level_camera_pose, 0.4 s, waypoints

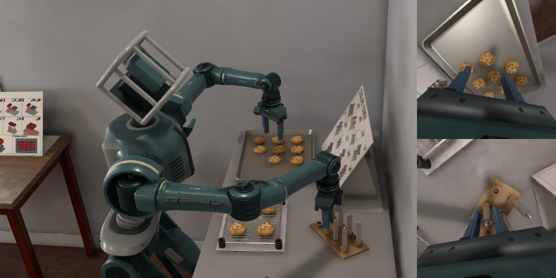R 247 1065 1325, 0 100 0, 43 0 90, 28. L 132 999 1786, 0 100 0, -59 0 81, 67. Base. Camera 1127, -5 49 87, 99 11 0
R562766581500600500543500590028 L533750696500600500441500581067 B500500500

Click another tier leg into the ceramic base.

R562769582500600500543500590028
